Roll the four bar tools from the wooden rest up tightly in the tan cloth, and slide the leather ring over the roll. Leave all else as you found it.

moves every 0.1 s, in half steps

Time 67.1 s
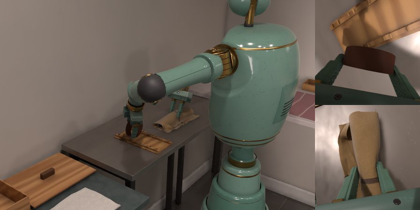C522 R527701706477588459421508561030e605651762 L479688643490593535526537411084e498609557

R501454502479500473504 L536486543515484448500
R500450500478500472504 L538486545515484448500
R499448498478500472504 L537486548513482449500e478498528
R499448498478500472500 L537486548513482449500e479502530
R499448498478500472500 L535484549515482448500
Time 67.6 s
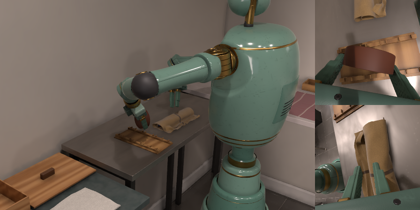C522 R527688706499581442428539557021e596643764 L489684655525584548555529422084e493609564

R499448498478500472500 L536484546515482448500
R500446500478498472500 L535484544515482448500
R500446500478500472500 L535482544515482448500
R500446500479500473503 L533482545515482448500
R500448500480500475500 L528484541512484455500
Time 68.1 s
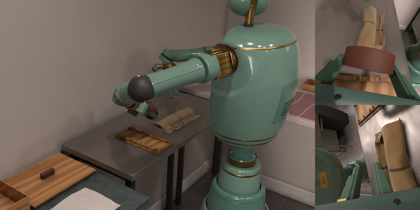C522 R527674706518566427441566546024e588635763 L497680667549559564576507435084e490614570

R500454500482500478496 L523486533511486465500
R502472499489500486500 L513490518506492480500
hold
R502498499
L502500499
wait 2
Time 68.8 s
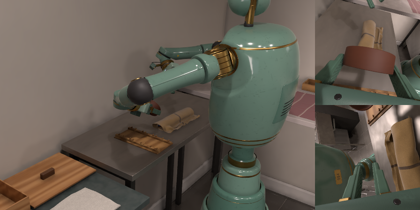C522 R527669706523560423447574542020e585632762 L499678671553550568579500439084e490617572

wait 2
L502498499
L503498498
hold
L502500499
hold
R502502499501500502507
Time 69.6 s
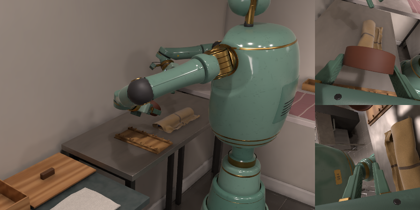C522 R527669706523560423447574542020e585632762 L500678670553550568579500439084e490617571

R503514501508500509500
R504530502515500521510
R504542502524500530500
R504548502527500535511
R503546505529500536500
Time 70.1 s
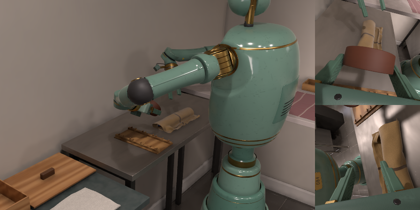C522 R527677706510574433434555551048e591636765 L500678670553550568579500439084e490617571

R504546507531500538510
R504546507529500539500
R504544507529500539510
R503542508531500538500e546536497
R501542506528500534500
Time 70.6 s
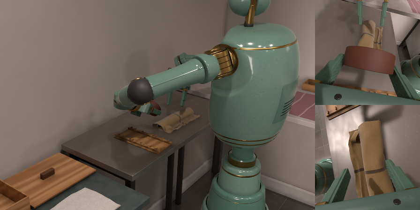C522 R528689708482588455422515560068e602644766 L500678670553550568579500439084e490617571

R498550501518500524500
R498556497510500513500
R497554495
R494548494501500502505
R496542493
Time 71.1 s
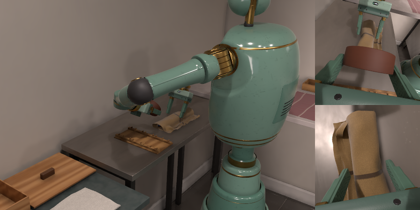C522 R527703707472589463421500561070e607652762 L500678670553550568579500439084e490617571

R499536494500500500493
R504522495500500500493
R507506496500500500493
R511500495500500500493
R510500494500500500493
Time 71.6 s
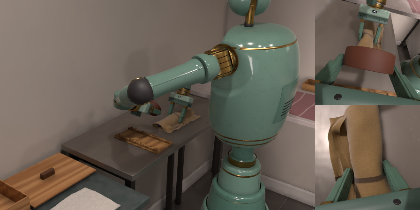C522 R528707706472588463421500561059e608654760 L500678670553550568579500439084e490617571

R509498492
R507498493500500500493
R507500496
R505500497500500500493
hold
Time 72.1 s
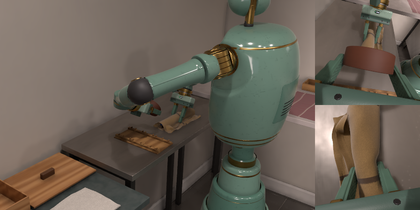C522 R530707704472588463421500561037e609654760 L500678670553550568579500439084e490617571

R502500499500500500493
hold
R507502493498498497500
hold
R515502483498498497493
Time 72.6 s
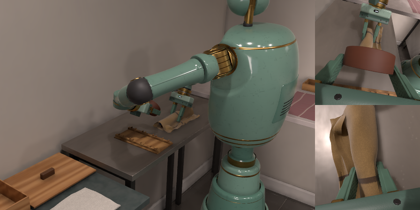C522 R528707706470588465422498562035e609654760 L499678671553550568579500439084e490617571

R514502484498498497504
hold
hold
hold
R522504479
